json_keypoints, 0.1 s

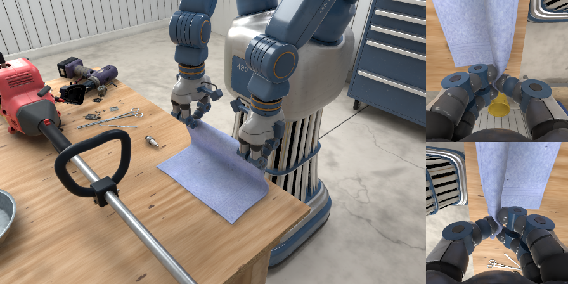R 498 95 114, 0 0 -100, 100 5 0, 0, tips 0 -10 112, 15 10 114, -15 10 114. L 489 308 114, 0 0 -100, -100 -4 0, 0, tips 0 10 112, 16 -9 114, -15 -9 114. Camera 939 651 556, -54 -60 -59, -74 67 1
{"right": {"points": [497.7, 94.5, 234.1, 487.8, 94.3, 114.1, 507.8, 95.3, 114.1], "thumb": [0.0, -9.8, 111.9], "index": [15.1, 10.1, 113.7], "middle": [-15.4, 9.9, 113.6]}, "left": {"points": [489.0, 307.9, 233.8, 479.0, 307.8, 113.8, 499.0, 308.5, 113.8], "thumb": [0.0, 10.2, 112.3], "index": [15.6, -8.6, 114.1], "middle": [-14.9, -8.9, 114.4]}}

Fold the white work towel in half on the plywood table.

{"right": {"points": [511.6, 94.5, 223.7, 501.6, 94.4, 103.7, 521.6, 95.3, 103.7], "thumb": [0.0, -3.3, 107.4], "index": [14.9, 5.6, 111.4], "middle": [-15.3, 5.6, 111.2]}, "left": {"points": [502.2, 308.7, 223.4, 492.1, 308.4, 103.4, 512.1, 309.2, 103.4], "thumb": [0.0, 3.9, 107.7], "index": [14.7, -3.0, 110.7], "middle": [-14.9, -1.9, 110.4]}}
